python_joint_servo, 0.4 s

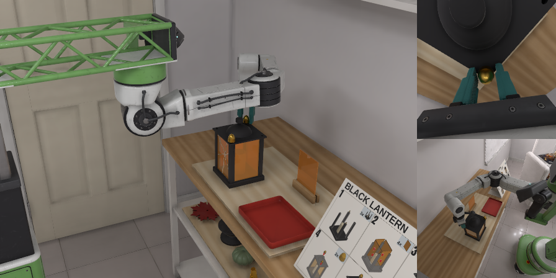R joints 13 93 -94 75 -87 86 -161, 829 259 214, 0 0 -100, -68 73 0, 33. Torso joints 441. Base. Camera -63 -1167 949, 41 80 -44, 89 -46 -1
arm.servo_j([0.222, 1.615, -1.645, 1.312, -1.510, 1.510, -2.804])
arm.gripper.move(0.033)
torso.move(0.441)
base.move(0.000, 0.000, 0.000)

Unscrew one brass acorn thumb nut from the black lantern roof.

arm.servo_j([0.221, 1.625, -1.659, 1.312, -1.497, 1.500, -2.136])
